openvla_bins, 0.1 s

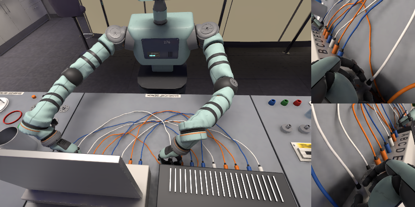R -336 230 614, -17 85 49, 98 19 0, 8, tips 15 25 91, 15 54 91, 5 37 61. L 58 235 581, 22 84 49, 96 -11 -25, 10, tips 14 -23 90, 19 -53 91, 5 -37 57. Base. Camera 634, -6 -65 -75

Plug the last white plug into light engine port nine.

129 122 125 128 128 128 32 128 128 128 128 128 128 128 128 128 127 122 126 128 128 128 28 128 128 128 128 128 128 128 128 129 128 128 128
